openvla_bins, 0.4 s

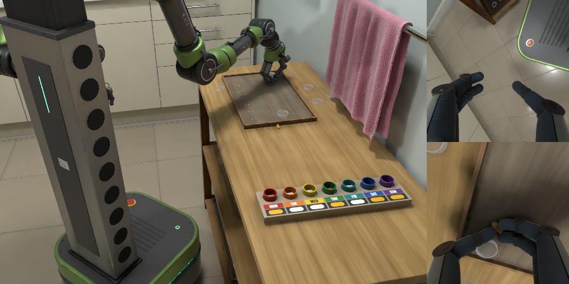R 237 -246 1645, 3 83 56, -80 36 -49, 1, tips 0 -11 129, 12 10 131, -12 6 131. L -438 -138 1661, 18 61 77, -42 76 -50, 49, tips 0 34 146, 12 -33 147, -12 -33 147. Base. Camera 1482, -3 -83 -55

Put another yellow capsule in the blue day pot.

128 123 124 128 128 128 0 128 130 127 128 127 128 128 127 128 128 128 128 128 128 128 100 128 128 128 128 128 128 128 128 128 128 128 128
